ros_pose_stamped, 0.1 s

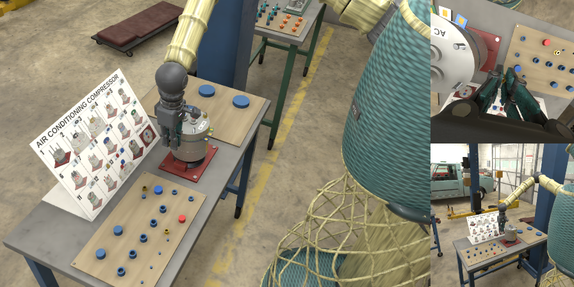R 678 -86 174, 1 1 -100, 38 92 2, 8. Camera 567 762 991, -2 -72 -69, -100 -4 7
pose: {position: {x: 0.6783, y: -0.0856, z: 0.1740}, orientation: {x: 0.194, y: 0.981, z: 0.008, w: 0.004}}
gripper: {position: 0.0080}

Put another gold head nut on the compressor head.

pose: {position: {x: 0.6859, y: -0.1050, z: 0.1934}, orientation: {x: 0.005, y: 1.000, z: 0.005, w: 0.004}}
gripper: {position: 0.0000}
